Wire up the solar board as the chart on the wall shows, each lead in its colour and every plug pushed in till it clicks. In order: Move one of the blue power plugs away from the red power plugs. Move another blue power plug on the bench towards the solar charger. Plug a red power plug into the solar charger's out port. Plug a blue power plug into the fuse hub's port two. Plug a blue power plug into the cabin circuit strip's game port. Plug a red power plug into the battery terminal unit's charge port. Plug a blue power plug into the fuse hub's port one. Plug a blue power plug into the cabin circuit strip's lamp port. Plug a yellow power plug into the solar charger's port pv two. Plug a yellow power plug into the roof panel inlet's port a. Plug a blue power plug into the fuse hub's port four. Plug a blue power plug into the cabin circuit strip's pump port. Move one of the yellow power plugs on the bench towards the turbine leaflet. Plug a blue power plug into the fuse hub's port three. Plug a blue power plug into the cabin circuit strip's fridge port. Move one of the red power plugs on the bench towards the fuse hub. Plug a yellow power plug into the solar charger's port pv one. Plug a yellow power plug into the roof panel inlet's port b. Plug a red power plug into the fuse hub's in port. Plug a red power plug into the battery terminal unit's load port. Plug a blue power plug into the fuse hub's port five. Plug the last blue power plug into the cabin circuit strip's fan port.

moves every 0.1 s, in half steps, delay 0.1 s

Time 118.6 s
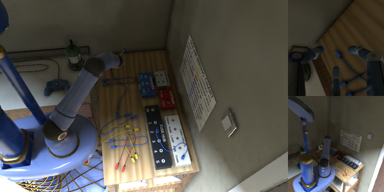C556 R460809528483574566532567433065t500460647i535520646m465521647e455710427

R477550516506512513500
R491536509503504505500
R498520504
hold
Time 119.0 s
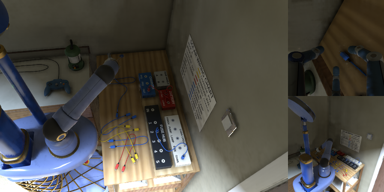C556 R454820532483569570517572433065t500460647i535520646m465521647e465722427

hold
hold
R499506498503498500500t500503500i498499500m502498500
R500512497504498502500t500508500i493496500m507495500
